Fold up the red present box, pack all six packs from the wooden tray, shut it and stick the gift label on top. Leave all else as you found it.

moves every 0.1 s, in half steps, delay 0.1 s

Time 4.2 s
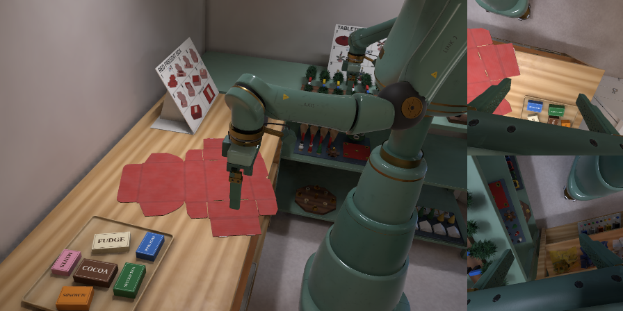C535 R632661614500600500473500404110e690567599 L510630406500600499473499404110e582577409

hold
Le500492483
L500498500e498478459
Le497468446
Le494462443
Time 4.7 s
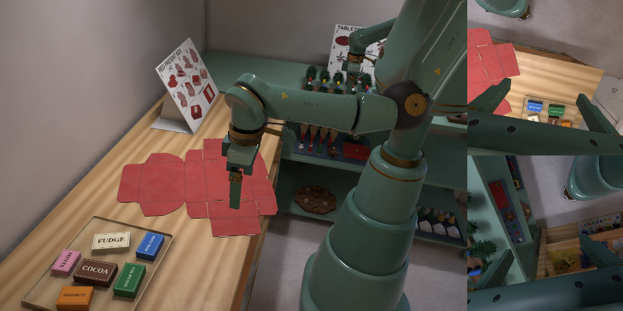C535 R632661614500600500473500404110e690567599 L509630406500600499473499404110e582573402

Le491458449
Le488454452
Le485454458
Le484454465
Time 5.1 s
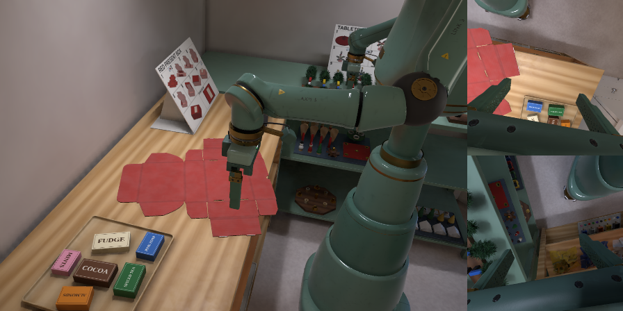C535 R632661614500600499473500404110e690567599 L510630406500600499473499404110e580564392

Le483454469
L499498499e483454475
Le481456479
Le481456485
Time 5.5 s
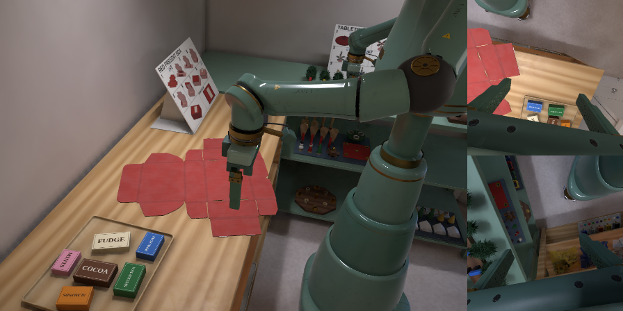C535 R632661614500600500473500404110e690567599 L509630406500600499473499404110e576554386

Le481460487
L501498499e486466492
Le493482496
hold
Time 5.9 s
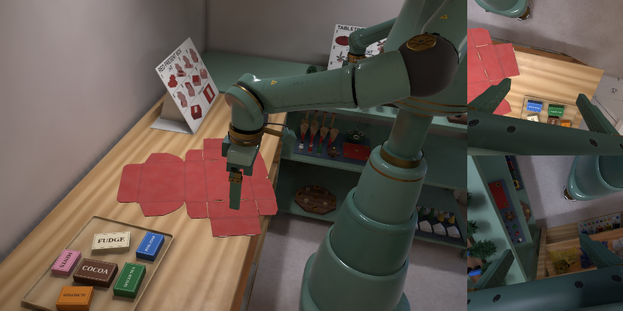C535 R632661614500600500473500404110e690567599 L510630406500600499473499404110e573548384

hold
R496494499500494500500 L503496506500506500500
R466476495501464501500 L515476542499538501500
R435456489501432501500 L526456582497572503500
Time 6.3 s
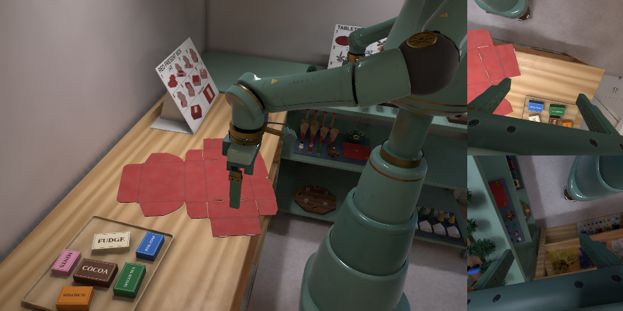C535 R627658613500600500491500400110e689566601 L512627412499600499455498411110e573547384

R419446488501418501500 L532446601497590503500
R418444487501416501500 L535446604499594501500
R418444484503416500500e448494533 L535448601500594500500
R418442484503414500500e445498527 L535452599500594500500
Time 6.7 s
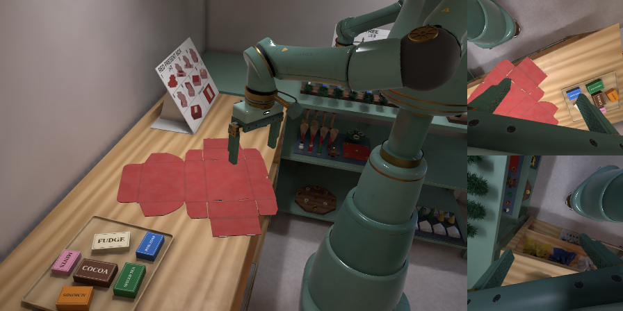C535 R612648611499600501544502410110e678563609 L518617431497600499413496451110e571545384

R418442484501414501500e442498525 L534458597499594501500
R418444484501416501500e441500520 L532462593500594500500
R416446485501416501500e437502516 L532466590500592500500
R416444485501416501500e434504511 L529470587500592500500
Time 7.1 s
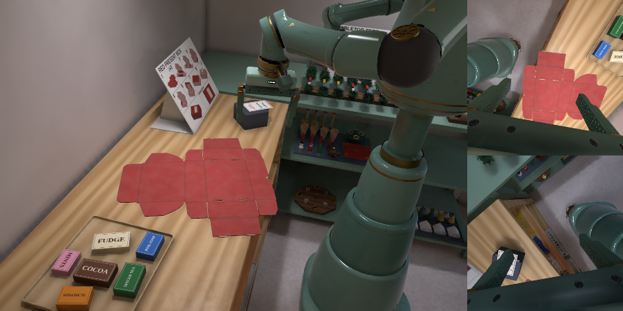C535 R594636607497600501589503455110e665563614 L524608451495600500402495519110e566547391

R415444484501416501500e428506505 L528474583501592501500
R414446483501416501500e424506501 L528476580503592500500
R411448483499416501500e418506495 L531480577501592499500
R406446481499414501500e411504488 L531478580500592500500
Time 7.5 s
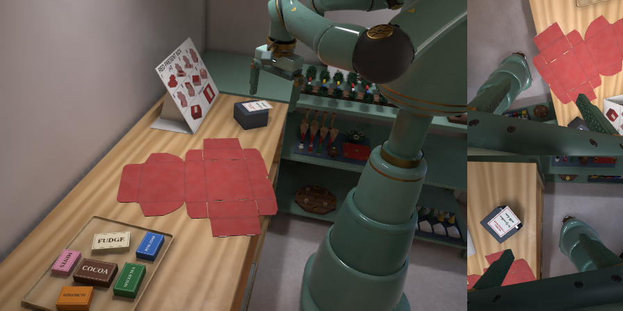C535 R575624603496600499598504517110e648565614 L530603469497600503437495578110e561550401

R404448481500416500500e405502483 L529478579500592500500
R404450481501416501500 L526480573500586500500
R402450480501414501500 L517488545501554499500
R401448478500416500500
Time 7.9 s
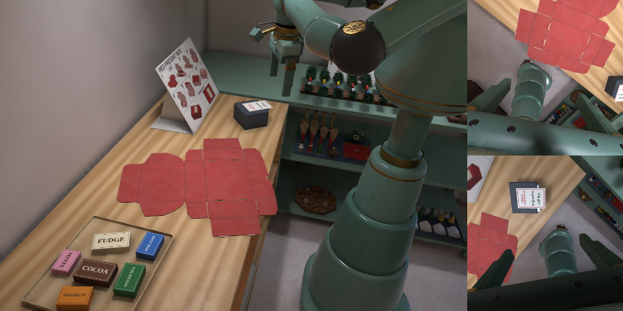C535 R554614599497600497569504572110e627564609 L535600483499600504490496599110e556551412

R399448477500416500500 L501500499
R398448478501416501500
R401448481500414503500
R408452483500420503500 L500498500500500500500
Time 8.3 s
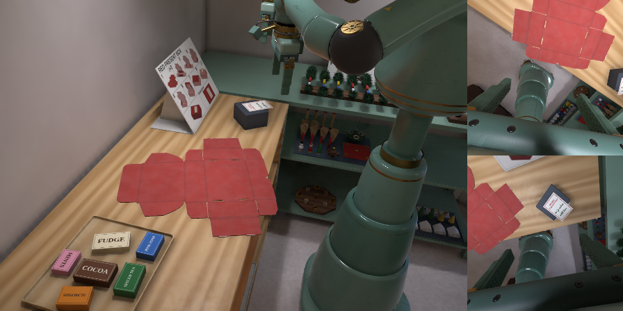C535 R532603595500600495512505599110e604555599 L535600483500600504490496599110e556551412

R443472489501452501500
R482490496501484501500
hold
hold
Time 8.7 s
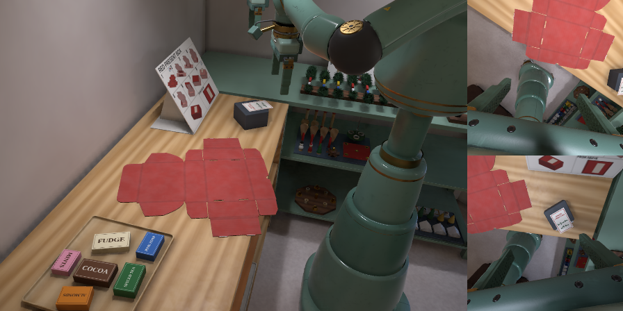C535 R524599593501600496490504599110e596550594 L535600483500600504490496599110e556551412

hold
L500500500
B501504500
B505514501
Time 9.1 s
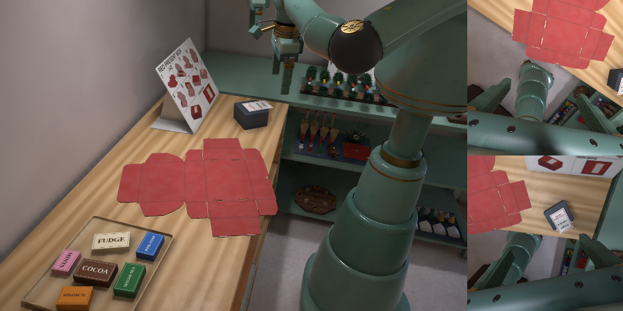C535 R524599593500600495490505599110e596551594 L535600483500600504490496599110e555551411

B510528501
B514540501
B517549502
B519554503
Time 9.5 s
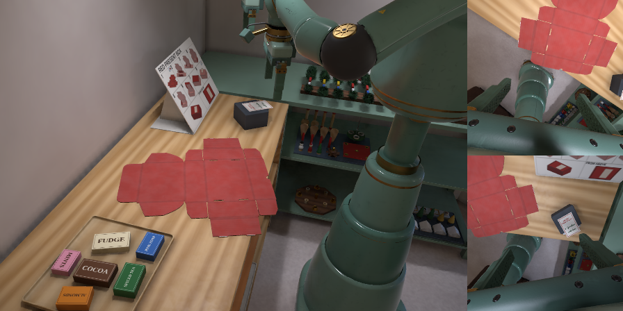C535 R514599579500600495490505599110e586551580 L526600469500600504490496599110e546551397

B518552502
B516545501
B512535501
B507521501
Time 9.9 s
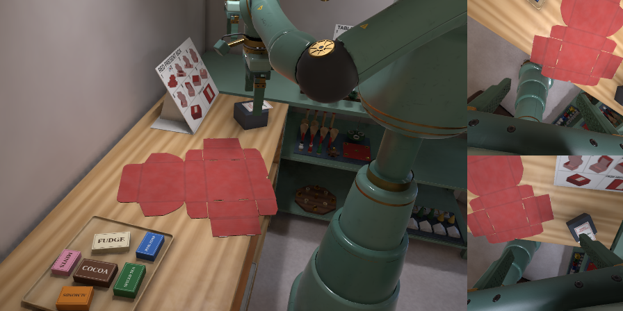C535 R501599559501600496489504599110e574551563 L513600449500600505489495599110e535551380

hold
hold
hold
hold
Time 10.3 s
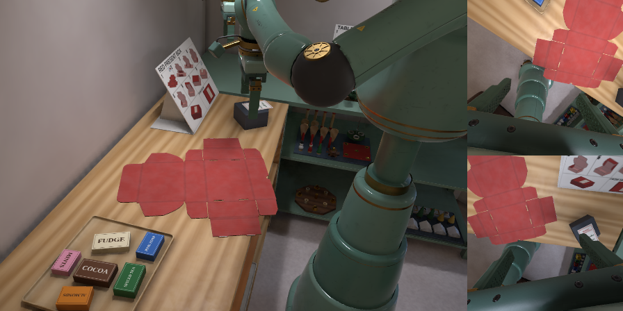C535 R501599560500600495489505599110e573551561 L513599450500600504489496599110e534551378

hold
hold
R501502501 L501502501
R503510503e500510500 L503508503e496502499
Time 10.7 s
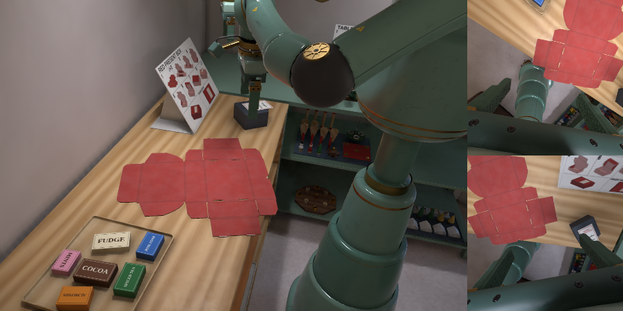C535 R501599559500600496489504599110e573551561 L513600449500600504489496599110e534551378

R501518501e500518503 L501516501e494508497
R501524499e500526503 L501524499e494516497
R499528499e500532503 L500530497e494522497
R501538499e499538501 L501538499e496530499
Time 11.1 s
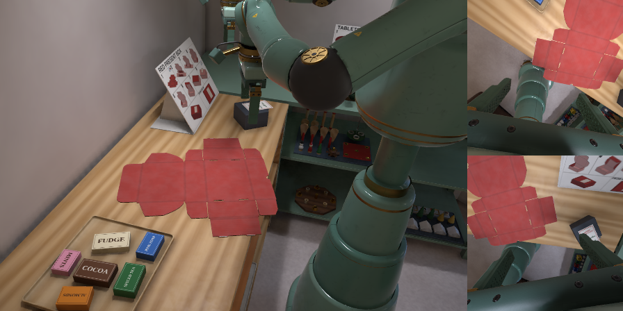C535 R501604559500600496489504599110e573556562 L513605449500600504489496599110e533554378

R501546501e500542500 L501544501e497536500
R501550501e500544500 L501548501e497538500
R501550501e500546500 L500550500e499540499
R501544499e501544501 L500546500e497538500
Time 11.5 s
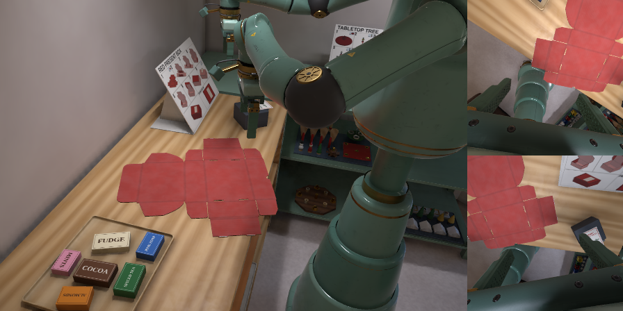C535 R501615559501600496489504599110e573565562 L513616449500600504489496599110e533563378

R501538499e500540503 L500540500e496536499
R500538500e500540503 L501538499e496536499
R501540501e499542501 L501540499e496538499
R500540500e500542503 L500538500e496536499
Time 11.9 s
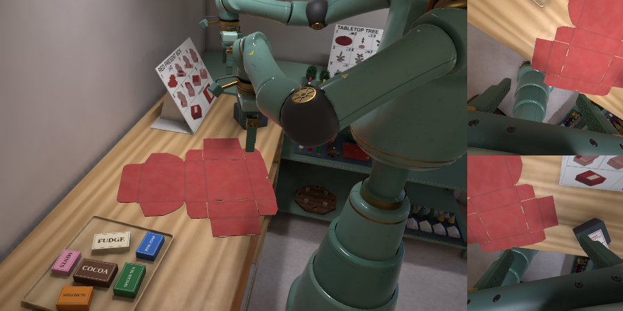C535 R501624559500600496489504599110e573574562 L513625449500600504489496599110e532571377

R500540500e500542503 L500540500e496538499
R501538499e499542504 L501540499e496538499
R501538499e499542504 L501538499e496538499
R500542500e499542504 L503540500e496538499
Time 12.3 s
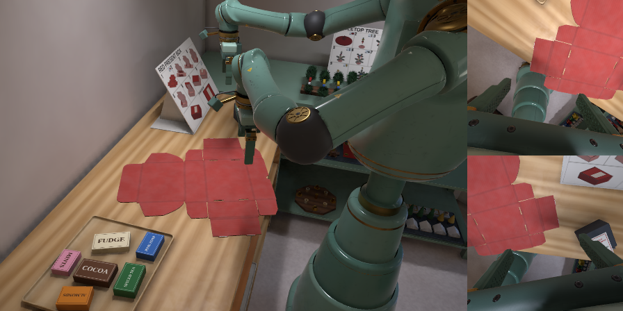C535 R501633559500600496489504599110e573584563 L513633449500600504489496599110e531579377

R501542501e499544504 L500542500e494540500
R500538500e499544504 L500540500e494538500
R501542499e499544504 L501542499e494540500
R501542499e499544504 L501542499e496540499
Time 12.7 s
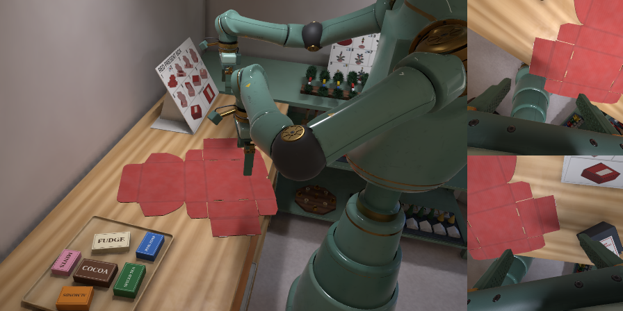C535 R501642559500600496489504599110e573593564 L513643449500600504489496599110e530587377

R503540500e499542504 L500540500e494538500
R501536501e497540506 L501536501e494536500
R500536500e497540506 L501536501e493536499
R500540500e497542506 L501540499e493540499
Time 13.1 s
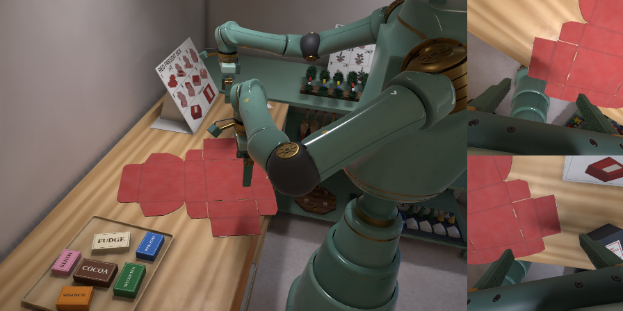C535 R501650559500600496489504599110e573602565 L513651449500600504489496599110e529595377

R500540500e499542507 L500540500e493540499
R501542499e499544507 L500542500e493540499
R501540499e499542507 L500538500e493538499
R503542500e499542507 L501540499e493538499
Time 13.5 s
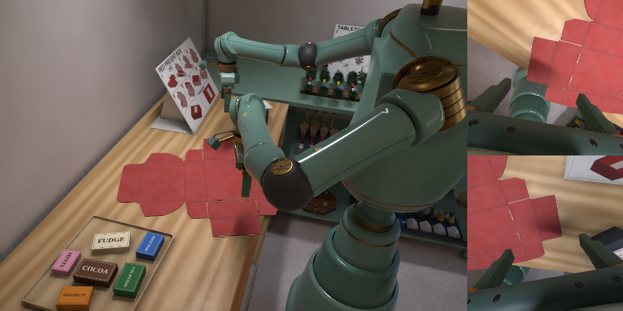C535 R501659559501600496489504599110e573611567 L513660449500600504489496599110e527604376

R501536501e497540509 L501538499e493538499
R500538500e497542509 L501538499e492538500
R500540500e496544507 L500540500e492540500
R501540499e497544509 L500540500e492540500
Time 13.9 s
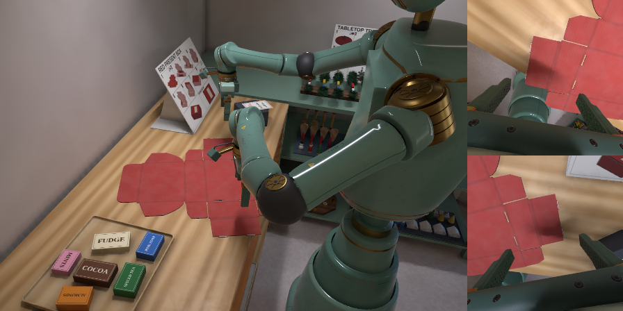C535 R501668559500600496489504599110e572621568 L513669449500600504489496599110e526612376

R501538499e499542510 L503538500e490538499
R500540500e497540511 L503538500e490538499
R501540501e497540511 L500540500e489538500
R501538499e497542511 L500540500e489538500
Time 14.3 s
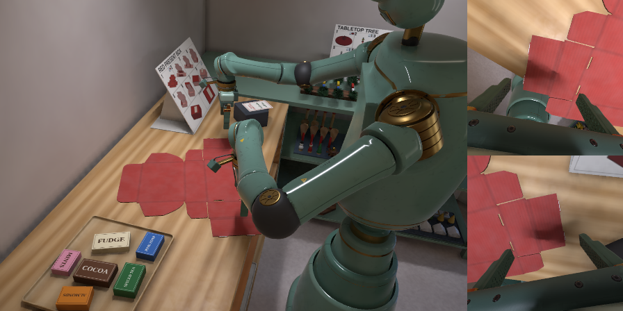C535 R501677559500600496489504599110e572630571 L513677449500600504489496599110e524620376

R501536499e496540513 L500536500e489538500
R501532501e496536516 L501532499e487534499
R501524501e496532516 L501526499e487528499
R501518499e497520511 L503518500e490520499
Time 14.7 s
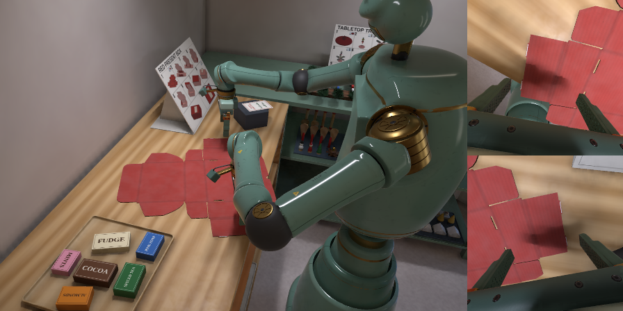C535 R501684559500600496489504599110e572638574 L513684449500600504489496599110e521627375

R500510500e499508507 L500510500e493508501
hold
hold
R501500499
hold
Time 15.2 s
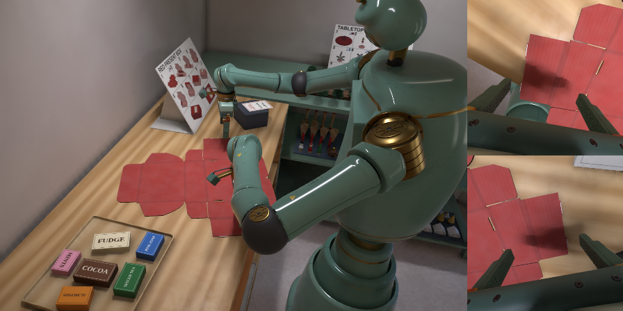C535 R501685559500600496489504599110e572639575 L513686449500600504489496599110e520628375

hold
R500524497 L503522500
R500546494 L504544499
R500556492500498500500 L506554497500498500500
R500554494 L506552497
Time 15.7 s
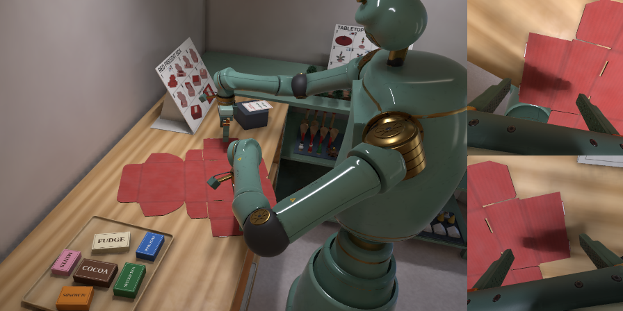C535 R501693558501600495489505599110e572642573 L513693449500600504489496599110e522633375

R500544494 L504544499
R501530496 L501530501
R501516499 L501516501
hold
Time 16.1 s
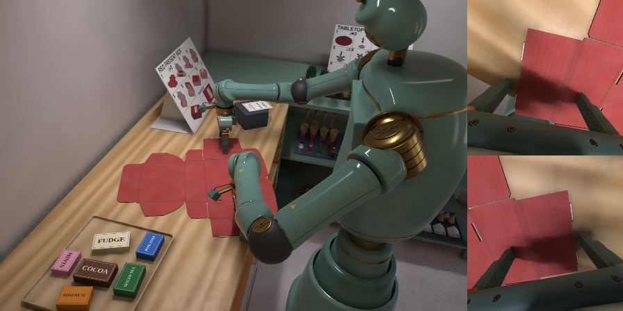C535 R501699557501600495488505599110e572645570 L514699449499600503488497599110e523636376

L501512501
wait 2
R499504501
R497506500
R499500499 L500500500500500500500
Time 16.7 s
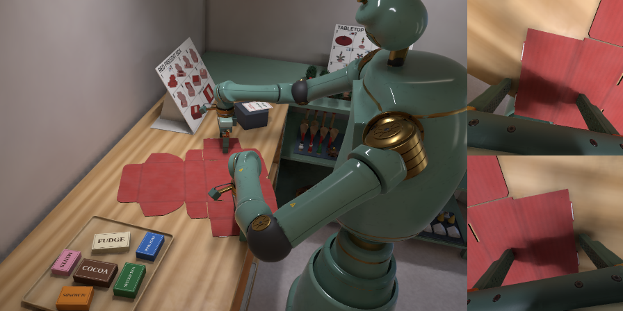C535 R501700557500600496489504599109e572645570 L514699449499600502488498599110e523636377

hold
hold
hold
R500500500
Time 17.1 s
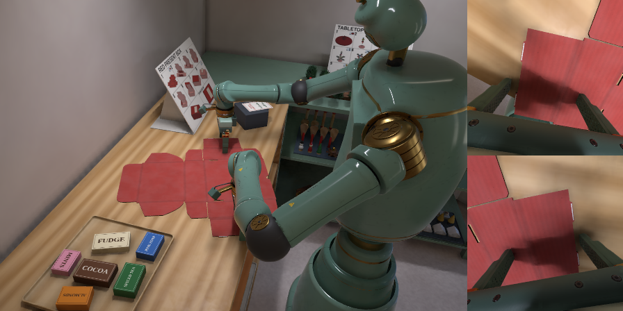C535 R501700557501600496489504599110e572645571 L514699449499600502488498599110e523636377

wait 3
R500502500
hold
hold
R501502490 L499494510
R503502483 L497490517
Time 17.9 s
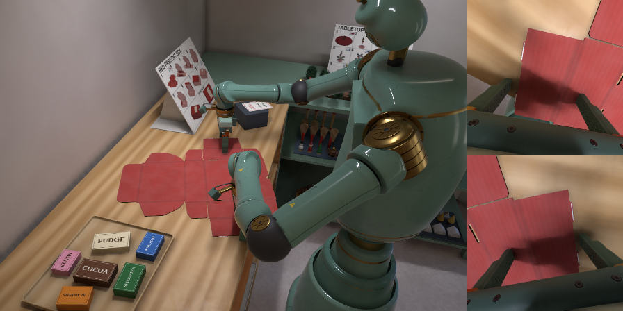C535 R501700557500600496489504599110e572645570 L514698450499600502488498599110e523635377

R504502479 L497492520
R503502480 L500496517
R501496484 L499492510
R501490490 L499488504
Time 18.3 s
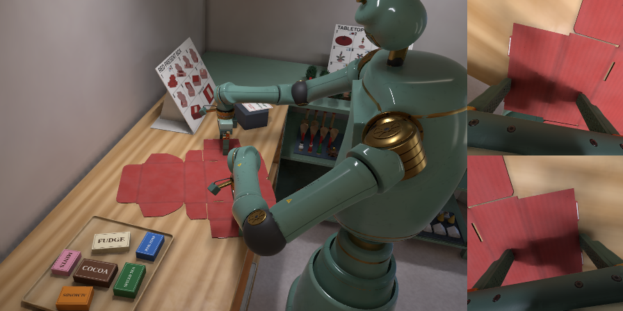C535 R501699553500600496488504599110e572646570 L513697453499600502488498599110e521635381

R501484496 L500484503
R501482499 L503482503
R501480496 L501480504
R500476494 L500478506
